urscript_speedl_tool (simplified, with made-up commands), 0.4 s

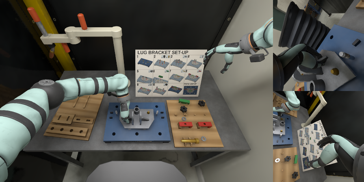R 315 338 397, 0 100 -1, -65 1 76, 60, tips 13 3 104, 18 76 105, 3 76 105. L -44 614 299, 24 97 -1, -5 2 100, 3, tips 13 -31 105, 20 -46 106, 6 -47 105. Base. Head 0 50. Camera 691, 0 78 62, 100 0 0

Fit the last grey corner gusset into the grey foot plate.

right: speedl(in_tool([-0.016, 0.032, 0.000, -0.01, 0.00, 0.73]), a=5)
right: rq_move(88)
right: set_thumb([-0.001, 0.008, 0.000])
right: set_index([0.000, -0.009, 0.000])
right: set_middle([0.001, -0.005, 0.000])
left: speedl(in_tool([-0.003, -0.002, -0.009, 0.00, 0.00, 0.00]), a=5)
left: rq_move(255)
left: set_thumb([-0.006, 0.047, 0.017])
left: set_index([0.006, -0.030, 0.011])
left: set_middle([0.002, -0.020, 0.009])
set_base([0.000, 0.000, 0.000])
set_head([0.00, 0.00])
